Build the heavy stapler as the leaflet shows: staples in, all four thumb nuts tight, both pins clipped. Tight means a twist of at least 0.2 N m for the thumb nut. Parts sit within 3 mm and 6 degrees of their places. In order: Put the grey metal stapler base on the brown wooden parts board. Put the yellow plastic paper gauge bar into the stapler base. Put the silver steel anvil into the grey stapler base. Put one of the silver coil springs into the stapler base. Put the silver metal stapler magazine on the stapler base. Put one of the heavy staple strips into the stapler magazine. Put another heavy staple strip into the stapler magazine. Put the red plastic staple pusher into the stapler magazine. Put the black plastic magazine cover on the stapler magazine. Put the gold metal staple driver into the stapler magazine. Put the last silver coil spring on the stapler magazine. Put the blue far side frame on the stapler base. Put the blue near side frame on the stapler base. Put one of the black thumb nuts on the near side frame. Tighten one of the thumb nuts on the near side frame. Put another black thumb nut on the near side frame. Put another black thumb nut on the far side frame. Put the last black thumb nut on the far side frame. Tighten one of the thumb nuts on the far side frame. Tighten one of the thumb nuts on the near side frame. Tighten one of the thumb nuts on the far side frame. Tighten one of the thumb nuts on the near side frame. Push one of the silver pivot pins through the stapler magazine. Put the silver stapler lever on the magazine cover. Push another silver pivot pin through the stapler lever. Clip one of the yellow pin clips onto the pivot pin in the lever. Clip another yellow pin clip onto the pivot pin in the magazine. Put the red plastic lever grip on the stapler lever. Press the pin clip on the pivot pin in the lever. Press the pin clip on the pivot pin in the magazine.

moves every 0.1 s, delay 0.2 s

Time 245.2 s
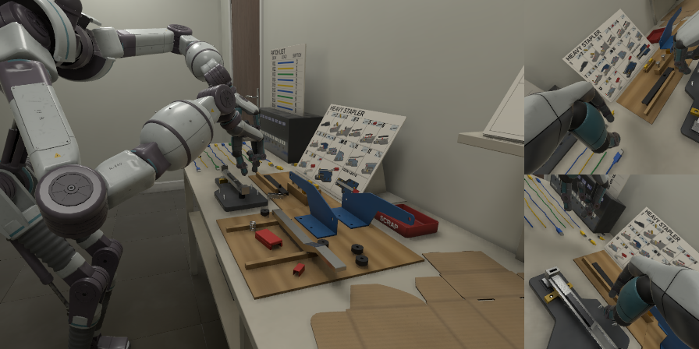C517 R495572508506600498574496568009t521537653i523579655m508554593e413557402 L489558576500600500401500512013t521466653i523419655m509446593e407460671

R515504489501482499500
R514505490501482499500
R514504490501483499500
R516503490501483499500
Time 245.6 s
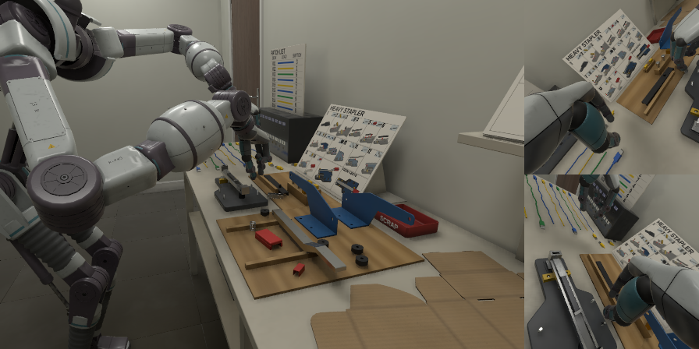C517 R500573504509600501554495584009t521537653i523579655m508554593e414551397 L489558576500600500401500512013t521466653i523419655m509446593e407460671

R515503491500482499500
R515503491500483499500
R512507493500486499500
R509511495500489500500
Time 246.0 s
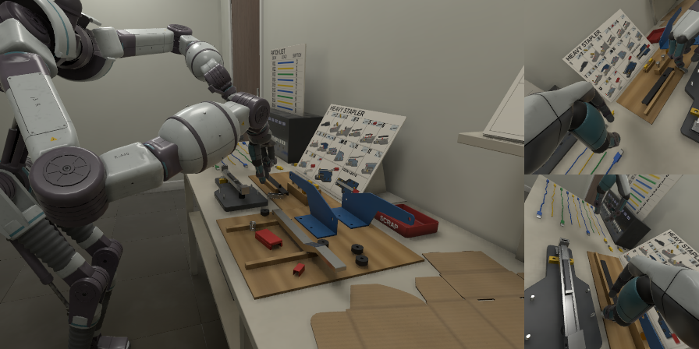C517 R506575500510599504531493595009t521537653i523579655m508554593e418548396 L489558576500600500401500512013t521466653i523419655m509446593e407460671

R504515498
R501514499500498500500
R500512499
R500508500
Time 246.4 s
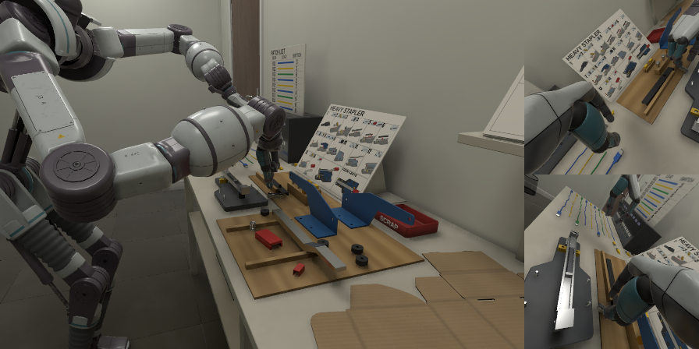C517 R510579498510599506516493598009t521537653i523579655m508554593e421547398 L489558576500600500401500512013t521466653i523419655m509446593e407460671

hold
hold
hold
R500501500
